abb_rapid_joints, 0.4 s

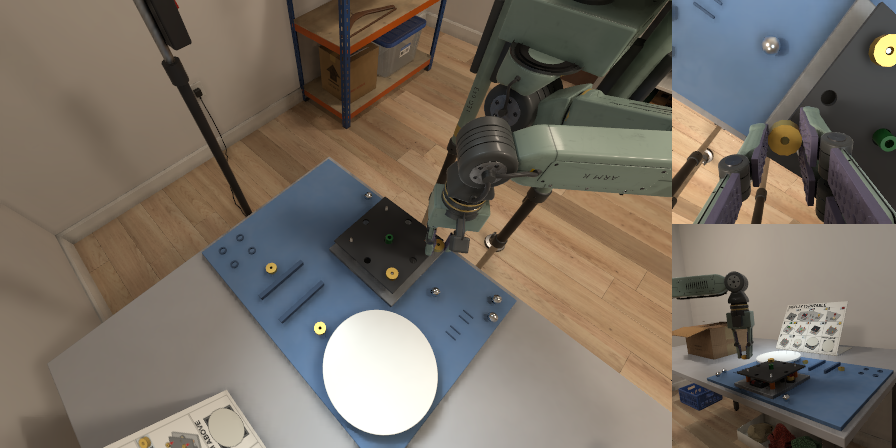R joints -80 109 74 130 65 90 -87, 563 61 118, 0 0 -100, 57 -82 0, 23. Torso joints 555. Base. Camera 894 138 666, -34 -40 -85, -71 70 -4
MoveAbsJ [-79.8,108.8,73.6,129.6,65.3,90.2,-87.2], vmax, fine, tool0;
g_MoveTo 22.8;
Set_torso [555.2];
Set_base [0.0,0.0,0.0];

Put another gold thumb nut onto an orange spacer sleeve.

MoveAbsJ [-78.0,109.6,73.1,133.7,64.2,88.1,-133.1], vmax, fine, tool0;
g_MoveTo 15.5;
